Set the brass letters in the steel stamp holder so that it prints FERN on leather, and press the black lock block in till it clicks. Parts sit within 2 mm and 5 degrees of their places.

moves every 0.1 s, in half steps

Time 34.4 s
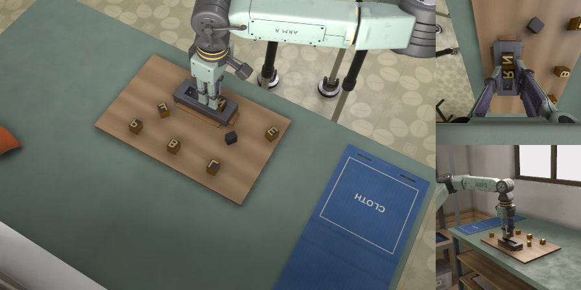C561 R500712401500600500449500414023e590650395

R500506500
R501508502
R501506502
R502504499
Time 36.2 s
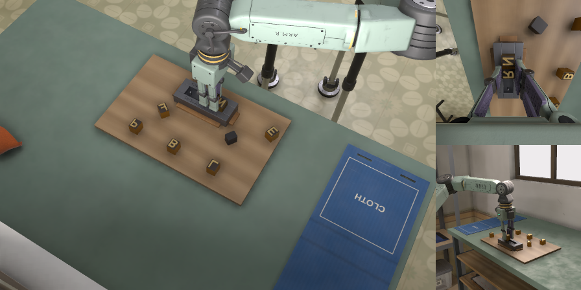C561 R500714402500600500449500414023e590651395

R500504500
R500502500
R500504500
R500504500
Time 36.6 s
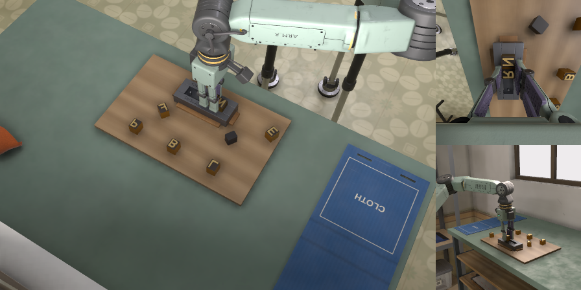C561 R500715402500600500449500414023e590651395

R500504500
R500504500
R500504500
R500504500
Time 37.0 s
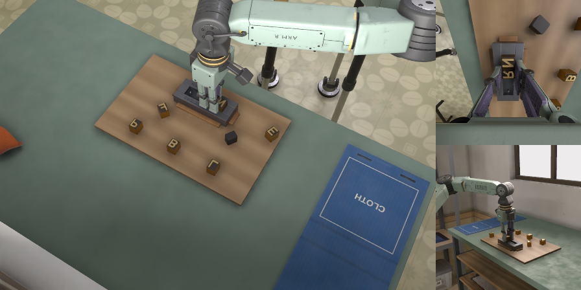C561 R500716402500600500449500414023e590651395

R501504502
R500500500
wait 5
R501500502
hold
R503502500
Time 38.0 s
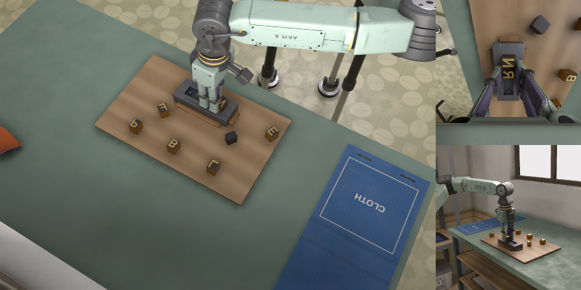C561 R500716402500600500449500414023e590651395

R503504500
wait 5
R500500500500500500500
hold
hold
hold
R500500500500500500514
R500500500500500500512
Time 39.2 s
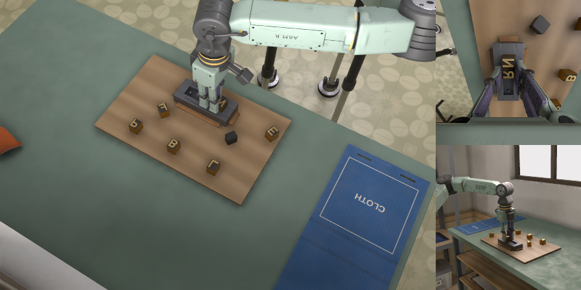C561 R500716402500600500449500414026e591651395

hold
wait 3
R500500500
R502498499
R502492499
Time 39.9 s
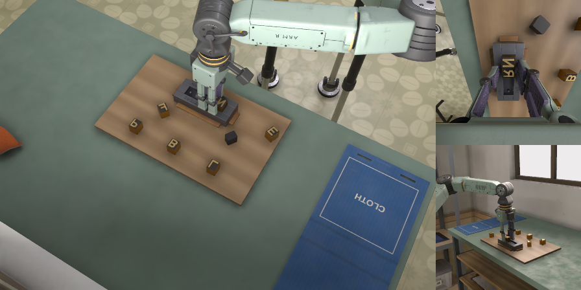C561 R500716402500600500449500414035e591651395

R500484500
R500478500
R500474500
R500476500
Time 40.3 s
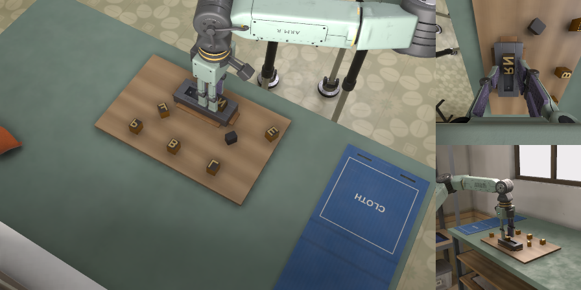C561 R500712402500600500449500414035e591649396

hold
hold
R502500499
hold
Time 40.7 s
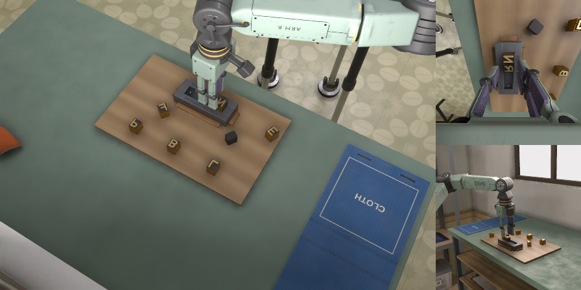C561 R501710402500600500449500414035e591649396

R506498498500502500500
R515498493500506500500
R527496486500508500500
R535496480500510500500
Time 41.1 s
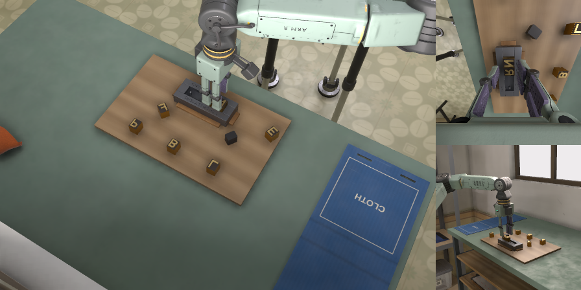C561 R504709400500600500446500416035e594649396

R540498476502510499500
R546500474502512499500
R549500474500512500500
R552500472500510500500
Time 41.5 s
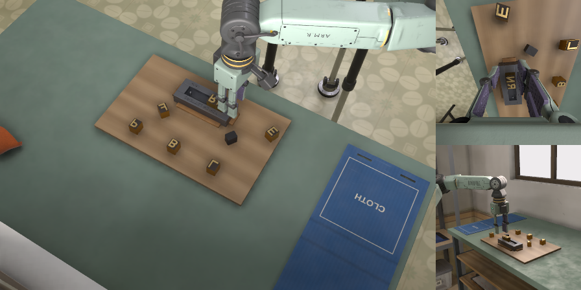C561 R513709395500600500440500420035e604651398

R551500470499510498500e546514510
R554500468499510498500e546518510
R552500469500510500503
R552502469500512500500
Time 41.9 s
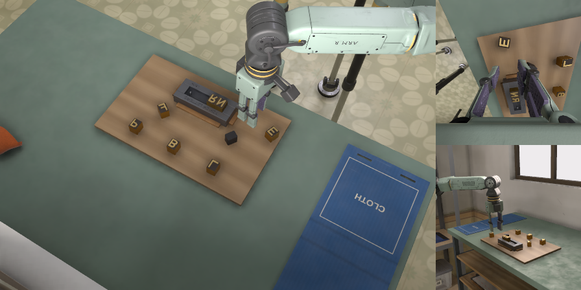C561 R524709389500600500434500425035e613654400

R549504472500512500500
R543510477500510500500
R536516482499510498500
R520526490500510497500
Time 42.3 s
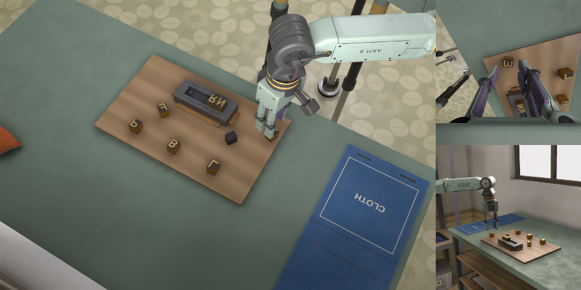C561 R533711384500600500428500430038e621657403

R506526495502510499500
R499516498500506500500
hold
hold
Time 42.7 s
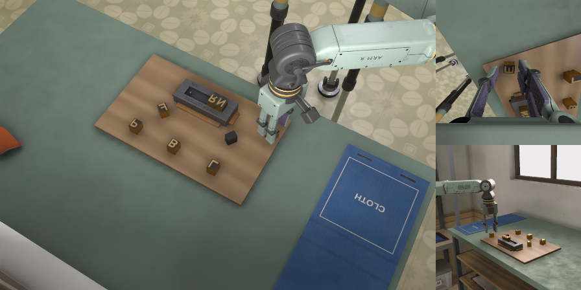C561 R534714383500600500425500434038e622659403

hold
hold
R498500501500500500497
R496504501500504500500
R496508501500506500500
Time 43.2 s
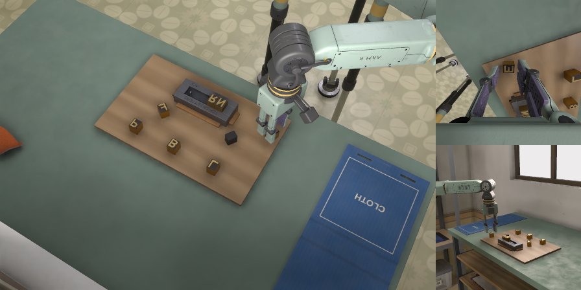C561 R533715383500600500424500435035e621659402

R498510501500504500500
R500510500
R500512500
R500512500
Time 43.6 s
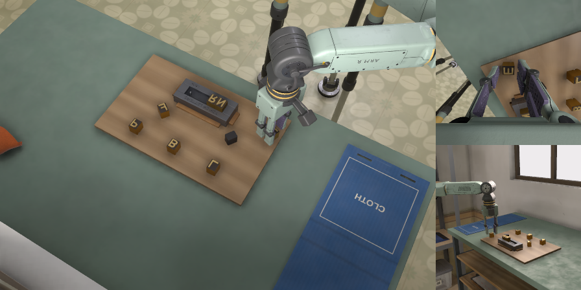C561 R533717383500600500423500436035e621660402

R500512500
R500510500
R500510500
R500510500
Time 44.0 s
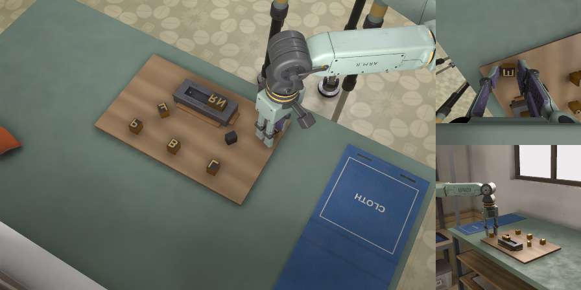C561 R533719383500600500423500436035e621661402

R500508500
hold
hold
R500500500500500500483
hold
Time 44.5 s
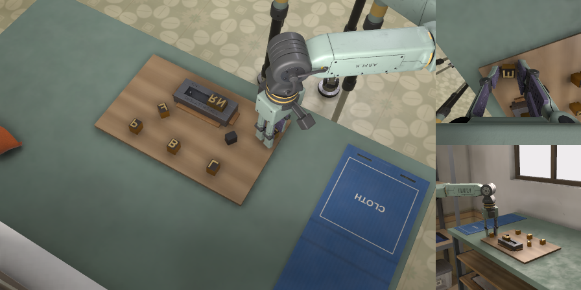C561 R533720383500600500423500436035e621662402

hold
hold
hold
hold
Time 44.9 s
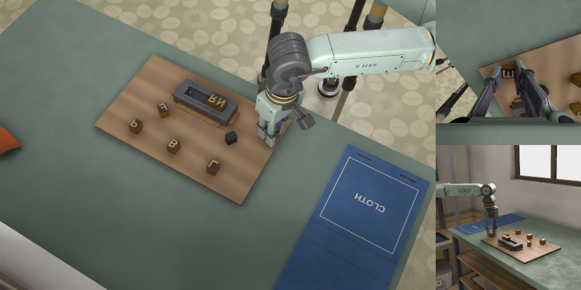C561 R533720383500600500423500436023e621662402

hold
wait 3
R500492500
R501486502
R500480500
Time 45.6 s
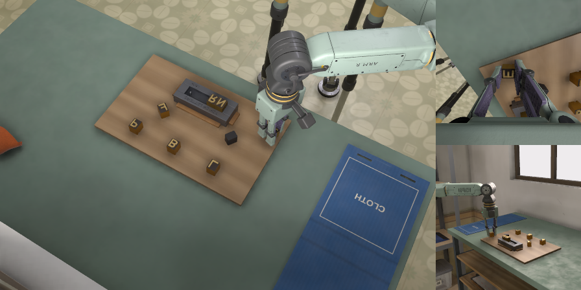C561 R533719383500600500423500436023e621661402

R499474498
R499468498
R500464500
R500464500500496500500
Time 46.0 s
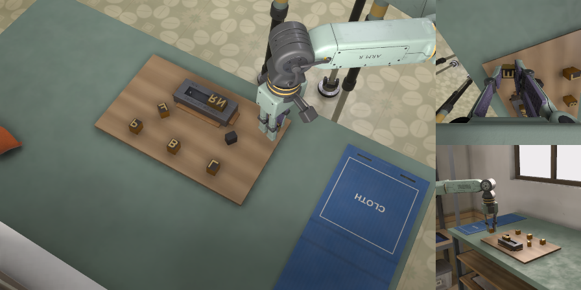C561 R533713383500600500423500436023e621658403

R498466501500492500500
R491468505500492500500e490486500
R480470513500490500500e481488495
R466482519500490500500
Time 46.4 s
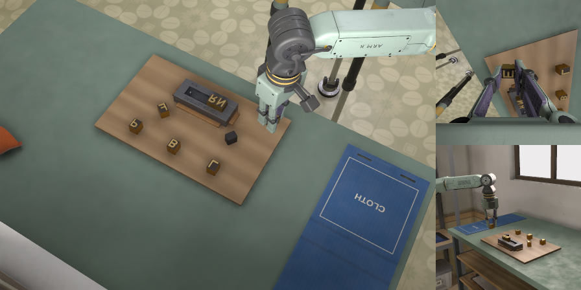C561 R531706384500600500427500431023e619655403

R457494523500490500500
R450502527500492500500
R445500530500492500500
R448498531500490500500
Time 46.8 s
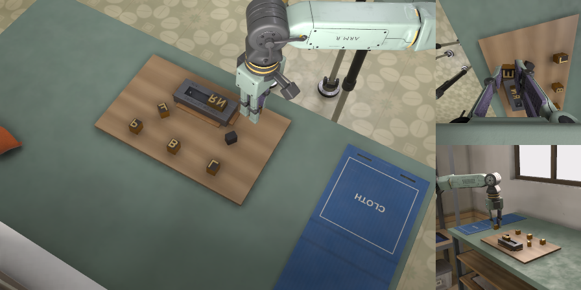C561 R521705390500600500432500427023e610652400

R449498530501490502500
R447498529501490502500
R445498530500490500500
R445498530500490500500
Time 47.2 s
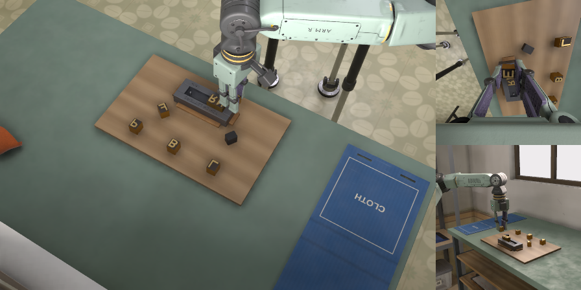C561 R510705396500600500438500422023e600649398

R448498531500492500500e450496491
R451498528498492501500e450514486
R453500527500490503500e452526482
R459510522501490502500e458522485
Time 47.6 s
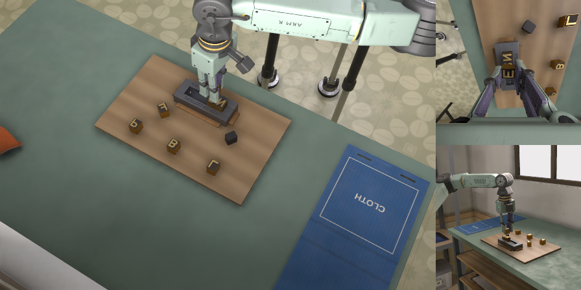C561 R500705402500600500443500418023e590650395

R468520518500490500500
R483528508500490500500
R497528502500492500500
R502520499
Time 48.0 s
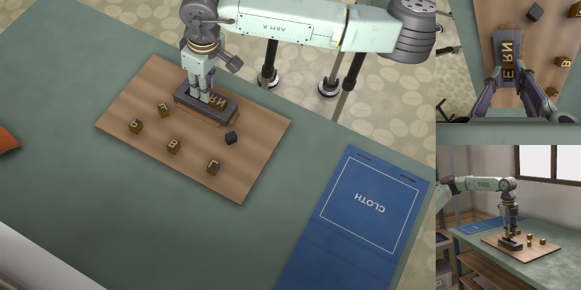C561 R495710404500600500449500414023e585652394

R500508500500498500500
hold
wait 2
R500500500
R500504500
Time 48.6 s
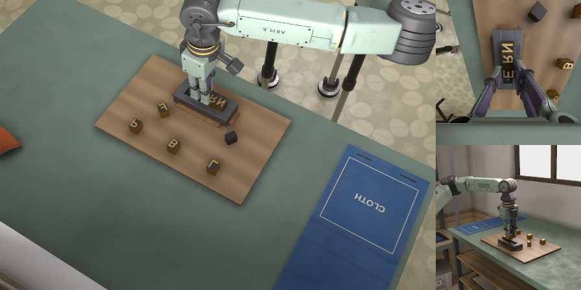C561 R495711404500600500449500414023e585653394

R500508500
R500508500
R501506502
R501506502
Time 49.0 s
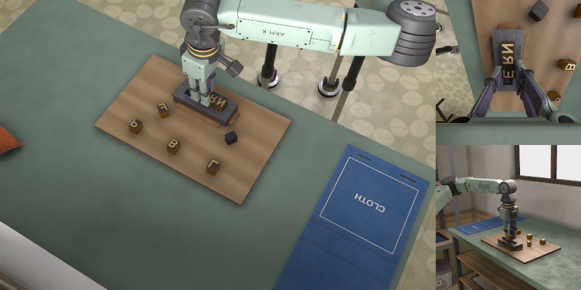C561 R496713404500600500449500414023e585653394

hold
R500504500
hold
hold
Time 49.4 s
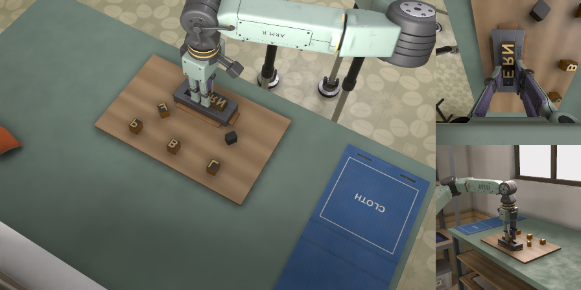C561 R496714404500600500449500414023e585654393

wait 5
R503500500
R504500499
R502502499
R500504500
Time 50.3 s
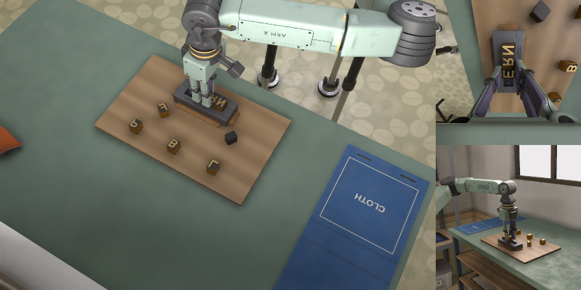C561 R496714404500600500449500414023e586654394

R498504501
R501504502
R501504502
hold
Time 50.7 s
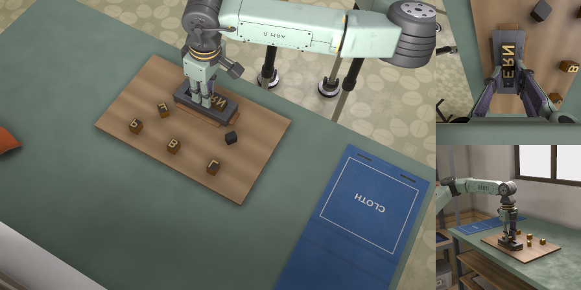C561 R496715404500600500449500414023e586654393

R500504500
R500504500
R498504501
R500504503
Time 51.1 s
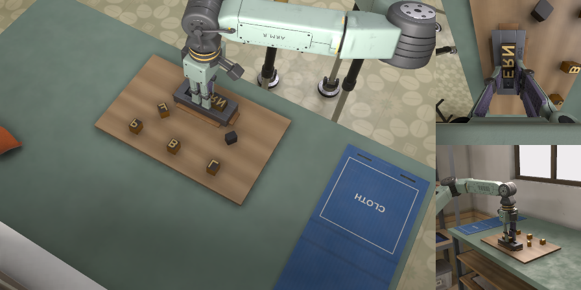C561 R496716404500600500449500414023e586654393

R501504502
hold
R500498500
hold
